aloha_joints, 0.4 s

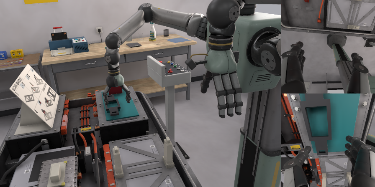R joints 111 48 -127 99 -67 12 -42, 535 -322 194, -1 1 -100, -100 -1 1, 95, tips 0 -57 145, 23 55 147, 0 55 147, -23 56 147. L joints 164 60 -123 143 -84 47 -104, 309 274 436, 0 -1 -100, 0 -100 1, 126, tips 0 76 145, 23 -74 147, 0 -74 147, -23 -74 147. Torso joints 918. Base. Camera 637 835 741, -18 -90 -41, -97 22 -6
[2.869, 1.039, -2.143, 2.500, -1.469, 0.829, -1.821, 1.00, 0.000, 0.076, 0.145, 0.023, -0.074, 0.147, 0.000, -0.074, 0.147, -0.023, -0.074, 0.147, 1.945, 0.830, -2.213, 1.724, -1.176, 0.202, -0.727, 0.75, 0.000, -0.057, 0.145, 0.023, 0.055, 0.147, 0.000, 0.055, 0.147, -0.023, 0.056, 0.147, 0.918, 0.000, 0.000, 0.000]

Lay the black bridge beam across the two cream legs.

[2.871, 1.039, -2.142, 2.499, -1.472, 0.832, -1.823, 1.00, 0.000, 0.076, 0.145, 0.023, -0.074, 0.147, 0.000, -0.074, 0.147, -0.023, -0.074, 0.147, 1.911, 0.862, -2.240, 1.556, -1.167, 0.228, -0.912, 0.75, 0.000, -0.057, 0.145, 0.023, 0.056, 0.147, 0.000, 0.055, 0.147, -0.023, 0.056, 0.147, 0.917, 0.000, 0.000, 0.000]
